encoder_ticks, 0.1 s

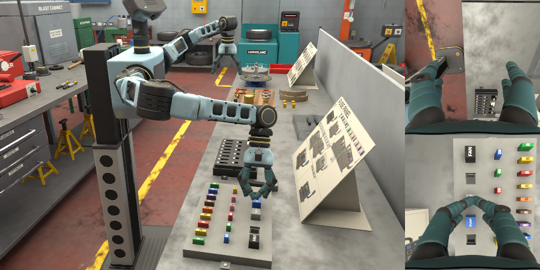R joints 109 65 -121 92 -103 89 33, 477 -472 951, -5 -41 -91, -99 11 1, 0, tips 19 -3 130, 19 6 132, -19 27 131, -19 -27 131. L joints 125 74 -98 116 -70 108 39, 381 308 1129, 0 0 -100, 99 -11 0, 112, tips 19 66 131, 19 -66 131, -19 -66 131, -19 66 131. Torso joints 705. Base. Camera 396 -1248 1473, -8 91 -40, 100 8 -1
3287,2788,666,3095,871,3060,2420,0,19,-3,130,19,6,132,-19,27,131,-19,-27,131,3465,2890,927,3373,1252,3275,2487,112,19,66,131,19,-66,131,-19,-66,131,-19,66,131,705,0,0,2048

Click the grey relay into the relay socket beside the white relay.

3261,2809,657,3051,847,3014,2374,0,19,22,114,19,-35,97,-19,28,131,-19,-27,131,3465,2890,927,3372,1251,3275,2487,112,19,66,131,19,-66,131,-19,-66,131,-19,66,131,705,0,0,2048
